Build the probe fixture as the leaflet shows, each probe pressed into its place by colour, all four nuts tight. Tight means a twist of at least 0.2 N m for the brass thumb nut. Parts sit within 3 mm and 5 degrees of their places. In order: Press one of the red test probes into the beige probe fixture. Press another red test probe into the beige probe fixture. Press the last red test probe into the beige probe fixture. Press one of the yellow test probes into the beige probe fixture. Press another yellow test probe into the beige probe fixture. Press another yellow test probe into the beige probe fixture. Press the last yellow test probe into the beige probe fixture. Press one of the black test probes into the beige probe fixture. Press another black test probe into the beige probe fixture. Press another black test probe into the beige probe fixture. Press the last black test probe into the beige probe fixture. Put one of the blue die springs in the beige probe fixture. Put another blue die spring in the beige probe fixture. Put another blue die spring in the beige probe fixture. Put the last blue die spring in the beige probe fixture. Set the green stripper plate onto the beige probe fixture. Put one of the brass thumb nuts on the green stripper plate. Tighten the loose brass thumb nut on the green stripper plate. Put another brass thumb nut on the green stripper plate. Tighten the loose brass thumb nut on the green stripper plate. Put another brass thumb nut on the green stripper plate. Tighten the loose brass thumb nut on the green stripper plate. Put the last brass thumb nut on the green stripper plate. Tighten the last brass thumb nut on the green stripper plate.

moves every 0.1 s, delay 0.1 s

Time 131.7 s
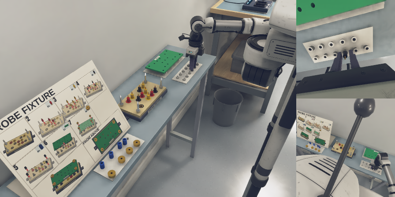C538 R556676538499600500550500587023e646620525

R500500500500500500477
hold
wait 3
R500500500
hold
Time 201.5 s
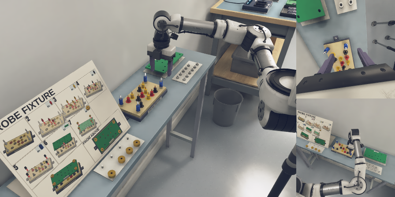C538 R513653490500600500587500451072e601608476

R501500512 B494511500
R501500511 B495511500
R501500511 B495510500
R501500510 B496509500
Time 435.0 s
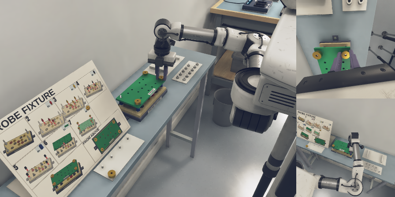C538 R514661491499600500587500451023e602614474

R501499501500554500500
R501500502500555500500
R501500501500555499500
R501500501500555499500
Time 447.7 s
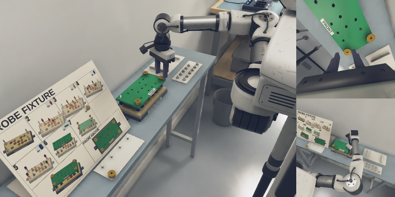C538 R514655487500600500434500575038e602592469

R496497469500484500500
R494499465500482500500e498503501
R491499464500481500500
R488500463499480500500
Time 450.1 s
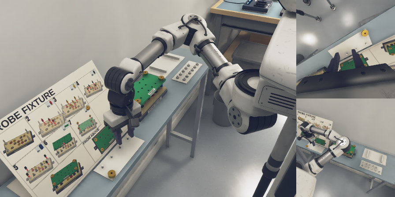C538 R479660393501600501431501428038e533594464

R484515468499481500500
R484515471500482501500
R484514473500483501500
R488514479500484500500
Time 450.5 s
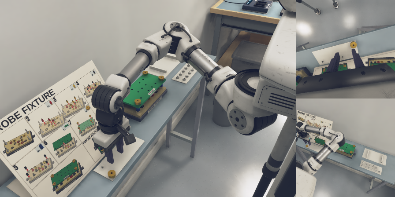C538 R472666380500600501452501412038e520598457

R492514486500486500500
R496512493500489501500
R498510497499492501500
R500507499499494500500
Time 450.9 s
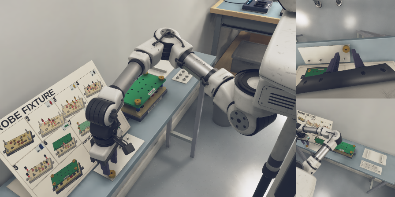C538 R470671377500600500467500406038e515602454

R500504499500496500500
R500502499
hold
hold
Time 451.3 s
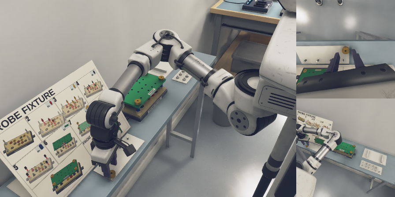C538 R470672376500600500470500404038e515602454

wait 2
R500502500e499505501
R499505500
R500508501
R500510501
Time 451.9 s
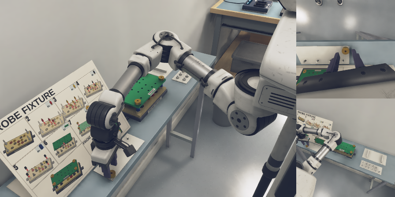C538 R470673376500600500470500405038e514604454

R501510501
R501510499
R500508499
R500506499
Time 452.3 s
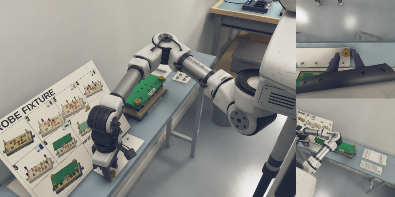C538 R470677376500600500470500405038e514606454

hold
R500501500
hold
hold
hold
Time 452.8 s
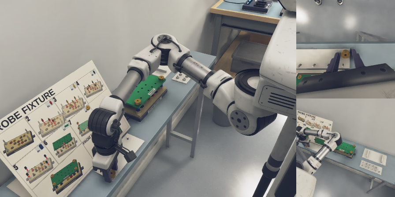C538 R470679376500600500470500405038e514606454

hold
R501500500500500500462
hold
hold
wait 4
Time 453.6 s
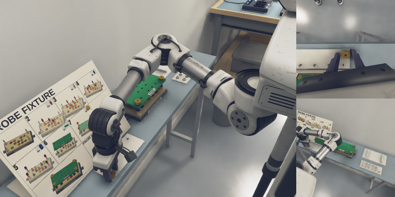C538 R470679376500600500470500405032e514606454

hold
hold
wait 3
R500497500
R500493500
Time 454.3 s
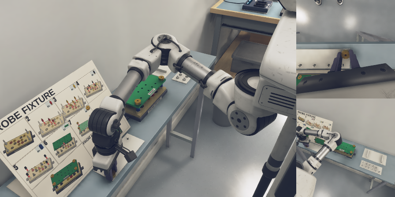C538 R470679376500600500470500405023e514606454

R500488500
R501485501
R504482506
R508480512500501500500
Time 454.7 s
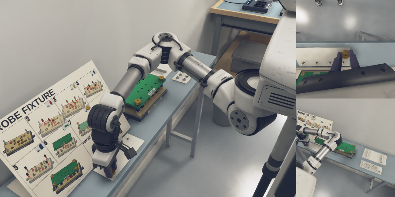C538 R471673376500600500470500405023e516603455

R513478520500502500500
R517476527500502499500
R519475531500502499500
R520476534500503500500
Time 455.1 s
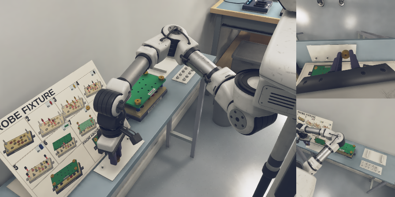C538 R476664385500600500468500405023e527599462

R521481537500503500500
R522486541500503499500e546501522
R521491544500502499500
R520493544500502500500
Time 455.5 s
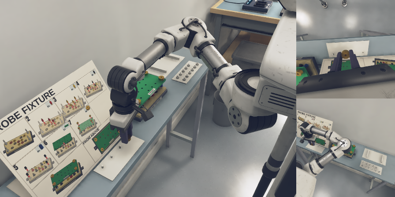C538 R485657401500600500464500407023e546598471

R519494544501503500500
R520494543
R520494543500502499500
R520494543500503500500
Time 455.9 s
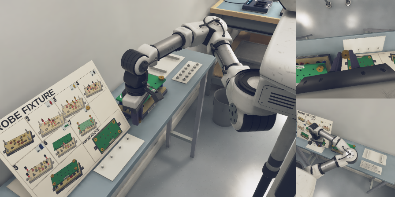C538 R493654419500600500461500408023e566600476

R518494544500503500500
R516493546500503500500
R505494547500504499500e526508501
R495496546501504499500
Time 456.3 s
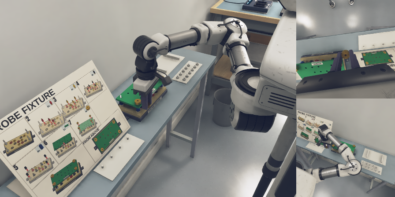C538 R500652437500600499457499410023e582603477

R486499545501505500500
R482499544501505500500
R476500536501504500500
R469501526
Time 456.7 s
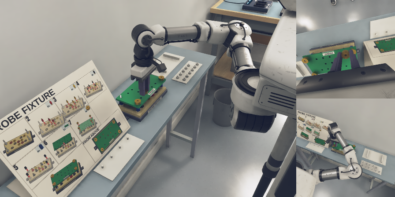C538 R494651456501600500451500413023e580604477

R462502515
R460502508500501501500
R463505501
R470508497
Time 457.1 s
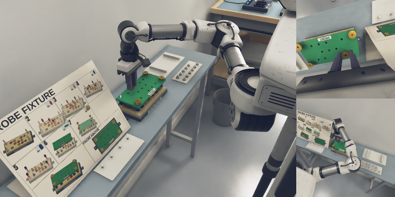C538 R479652462501600500450500413023e566604477

R479511494
R488511494
R494510495
R497507498
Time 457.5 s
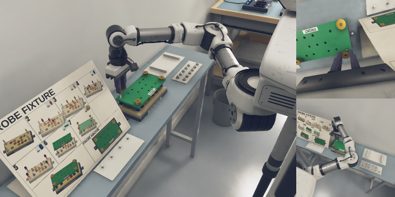C538 R472656459500600500450500413023e560606477

R499504499
hold
hold
hold
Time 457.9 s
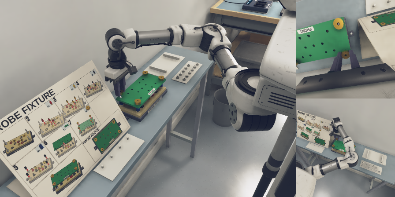C538 R471658459500600500450500413023e560606477

hold
R499500500
R499501500
R499502499
R499503499
hold
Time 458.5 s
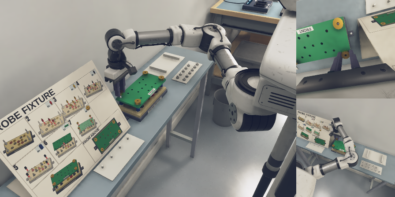C538 R471658459500600500450500413023e559607477

hold
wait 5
R501501500
hold
R501502500
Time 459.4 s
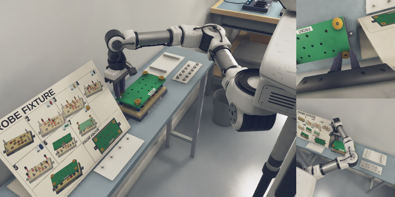C538 R471659459500600500450500413023e560607477

hold
R500501500
R500501500
hold
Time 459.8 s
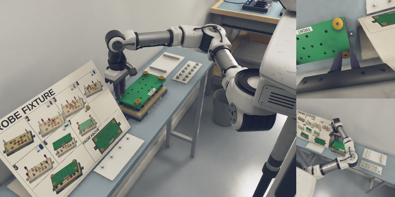C538 R471659459500600500450500413023e560607477

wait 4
R500501500
R500502501
hold
R500502500
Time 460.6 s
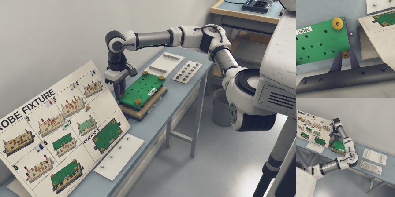C538 R471660459500600500450500413023e560607477

R500502500
hold
hold
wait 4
R500502500500508500500
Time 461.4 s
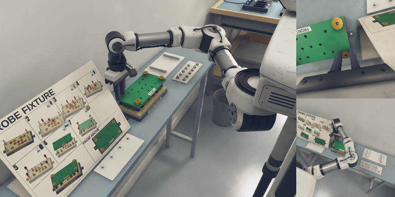C538 R471660459500600500450500413023e560608477

R499502500500517500500
R499501500500529500500
R499501500500538500500e499497499
R499501500500543500500
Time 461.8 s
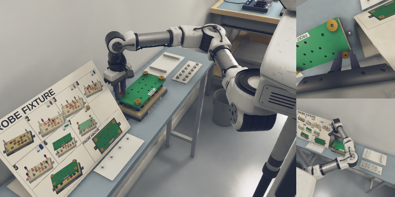C538 R471660459500600500427500431023e560606477

R499501500500544500500
R500501501500544500500
R500501501500544500500
R500501500500544499500
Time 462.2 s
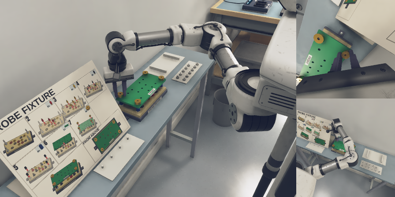C538 R471660459500600500401500486023e560603476

R499501500500544500500
R499501500500543500500e499494499
R499501500500543500500
R499501500500543500500
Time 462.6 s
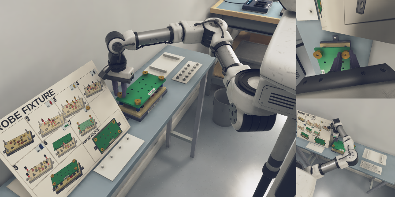C538 R471660459500600500411500545023e560600475

R499501500500542500500
R499501500500535500500
R499501500500525500500
R499501500500513500500
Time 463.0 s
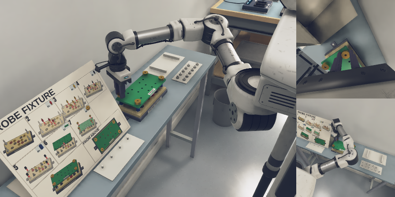C538 R471660459500600500447500585023e560596474

hold
hold
R499501500500500500515
R499501500500500500512
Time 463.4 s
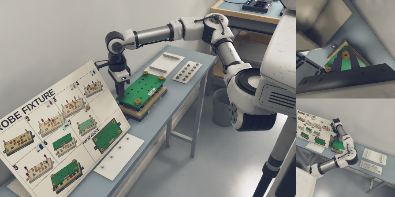C538 R471660459500600500453500588023e560596474

hold
hold
R500499500500498500500
R501499500500492500500
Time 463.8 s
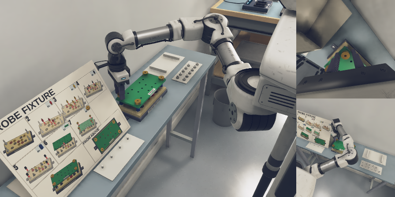C538 R471661459500600500453500588035e560596474

R501500500500484500500
R500500500500476500500
R499500500500470500500
R500500499500462500500e499511503
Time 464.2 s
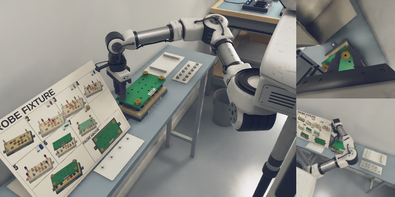C538 R471660459500600500433500574035e560598475

R501500499500454500500
R500500500500451500500
R500500500500450500500
R499500500500450500500
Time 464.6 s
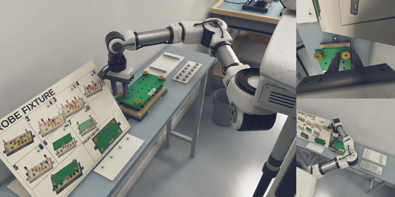C538 R471660459500600500402500520035e560602476

R499500500500450500500
R499500500500450500500
R500501501500450500500
R500501501500450500500e499512502
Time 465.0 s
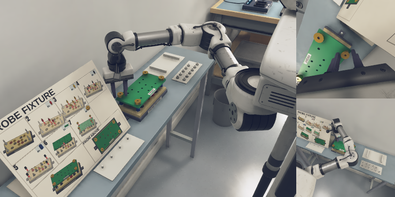C538 R471660459500600500413500451035e559606476

R500501500500451500500
R500500499500457500500
R501500500500466500500
R501500500500480500500
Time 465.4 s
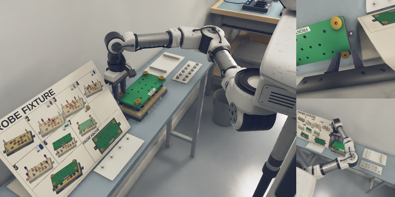C538 R471661459500600500460500409035e559609477

R500500500500492500500
hold
hold
hold
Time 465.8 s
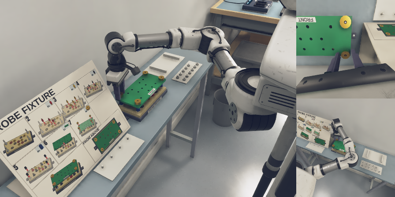C538 R471661459500600500471500404035e559609477

R500500500500500500465
hold
hold
hold
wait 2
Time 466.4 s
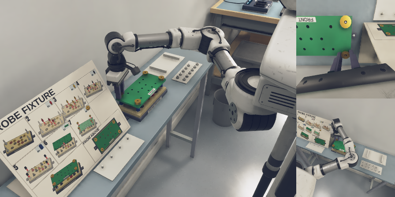C538 R471661459501600500471500404023e559609477

R500500500500504500500
R500500500500512500500
R500500500500523500500
R500500500500535500500
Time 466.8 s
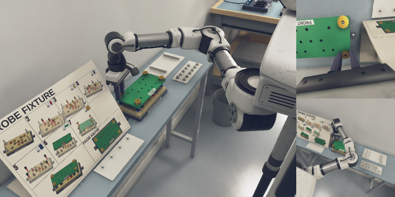C538 R471661459501600500456500410023e559608477

R500500500500544500500
R501500500500549500500
R501500500500550500500
R500500500500550500500e501494499
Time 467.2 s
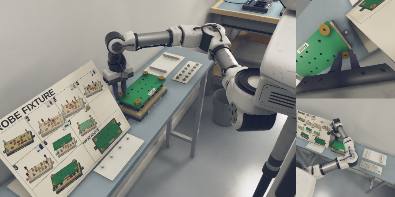C538 R471661459500600500410500456023e560605476

R500500500500550500500
R500500500500550500500
R500500500500551500500
R500500500500551500500
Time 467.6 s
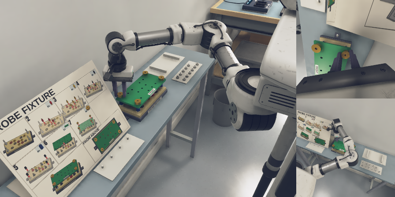C538 R471661459500600499403500525023e560602476

R500500500500550500500
R500501500500548500500
R499501500500541500500e499494498
R499500500500531500500
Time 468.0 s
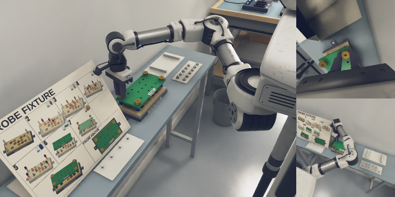C538 R471661459500600500439500579023e560598475

R499500501500519500514
R499500501500508500512
hold
hold
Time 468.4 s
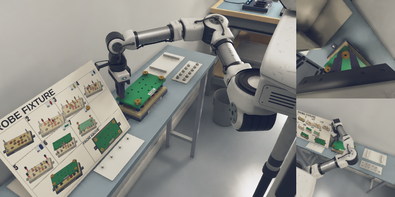C538 R471661459500600500453500588030e560597474

hold
hold
R500500500500496500500
R500500500500489500500
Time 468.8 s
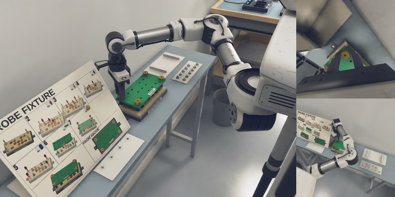C538 R471661459500600500451500587035e560597474

R500500499500480500500
R500500499500473500500
R500500499500466500500
R500500500500458500500
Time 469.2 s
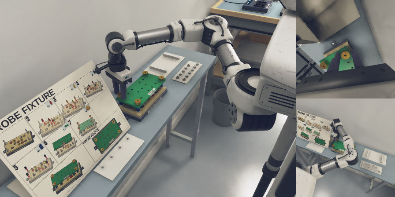C538 R471661459500600499424500565035e560599475

R500500500500452500500
R499500500500450500500
R499500500500450500500e499512502
R500500500501450500500
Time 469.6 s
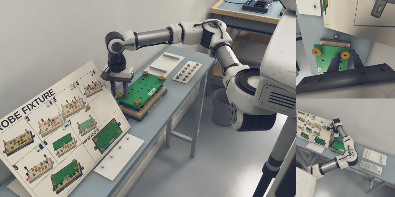C538 R471661459500600499400500502035e560603476

R500500500500450500500
R500499500500450500500
R500500500500450500500
R500500500500450500500
